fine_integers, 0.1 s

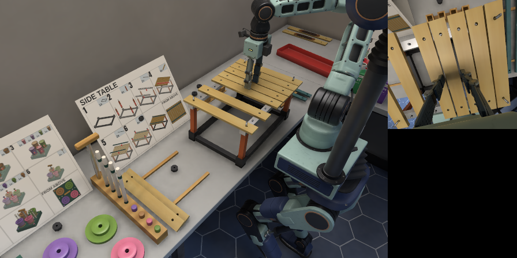R 334 -3 219, 0 0 -100, 5 -100 0, 49. Base. Camera -172 908 880, 49 -55 -67, -75 -67 0
33445,-335,21872,-31401,-828,7,4907,0,0,0

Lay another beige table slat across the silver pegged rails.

33460,-123,22987,-31413,-859,36,4916,-2,-1,0
